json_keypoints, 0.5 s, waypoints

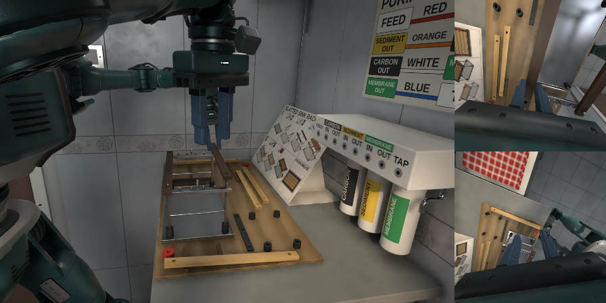R 421 -110 326, 1 0 -100, -78 -63 -1, 38. L 447 292 185, 12 3 -99, -99 -8 -12, 19. Base. Camera 398 -526 432, 11 95 -31, 99 -10 3
{"right": {"points": [420.1, -110.9, 446.0, 443.5, -92.2, 326.2, 398.4, -128.8, 325.7]}, "left": {"points": [433.1, 288.4, 303.9, 428.1, 290.5, 182.5, 466.7, 293.5, 187.2]}, "base": [0.0, 0.0, 0.000]}

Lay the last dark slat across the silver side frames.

{"right": {"points": [420.2, -111.0, 446.0, 443.5, -92.2, 326.2, 398.4, -128.8, 325.7]}, "left": {"points": [431.3, 287.5, 294.7, 437.7, 291.8, 174.6, 457.4, 293.2, 177.3]}, "base": [-0.2, 0.1, 0.000]}
